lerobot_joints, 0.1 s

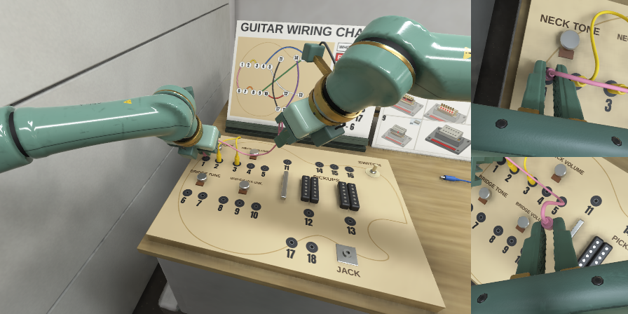R joints 121 44 -98 117 -121 75 -153, 542 -110 159, 49 29 -82, 51 -86 0, 10. L joints 102 24 -95 89 82 -74 78, 651 59 52, 55 -17 -82, -29 -96 0, 10. Torso joints 250. Base. Head -2 40. Camera 189 -3 414, 77 -3 -64, -4 -100 0
{"right_j1.pos": 121.4, "right_j2.pos": 43.8, "right_j3.pos": -97.7, "right_j4.pos": 117.2, "right_j5.pos": -120.8, "right_j6.pos": 75.2, "right_j7.pos": -153.4, "right_grip.pos": 9, "left_j1.pos": 102.1, "left_j2.pos": 23.9, "left_j3.pos": -95.3, "left_j4.pos": 89.4, "left_j5.pos": 82.2, "left_j6.pos": -74.3, "left_j7.pos": 77.9, "left_grip.pos": 9, "t1.pos": 250.2, "forward.pos": 0.0, "left.pos": 0.0, "turn_left.pos": 0.0, "pan.pos": -2.1, "tilt.pos": 40.0}

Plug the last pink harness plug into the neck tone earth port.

{"right_j1.pos": 121.4, "right_j2.pos": 43.8, "right_j3.pos": -97.7, "right_j4.pos": 117.2, "right_j5.pos": -120.8, "right_j6.pos": 75.2, "right_j7.pos": -153.4, "right_grip.pos": 0, "left_j1.pos": 101.7, "left_j2.pos": 23.9, "left_j3.pos": -95.4, "left_j4.pos": 89.2, "left_j5.pos": 81.8, "left_j6.pos": -74.0, "left_j7.pos": 77.8, "left_grip.pos": 0, "t1.pos": 250.3, "forward.pos": 0.0, "left.pos": 0.0, "turn_left.pos": 0.0, "pan.pos": -2.2, "tilt.pos": 40.0}
